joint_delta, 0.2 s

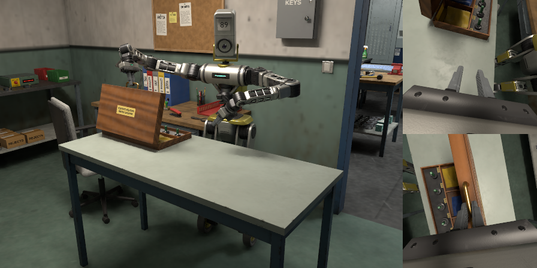R joints 123 75 -100 84 114 -95 -69, 448 -407 341, 23 34 -91, 97 -16 19, 10. L joints 83 58 -92 108 123 -57 -64, 396 116 159, -12 -70 -71, -99 16 0, 30. Torso joints 463. Base. Camera 2037 950 680, -83 -47 -30, -49 87 -1

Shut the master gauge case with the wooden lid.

R503513504517505473514492 L501500500501499500502500 B500500500
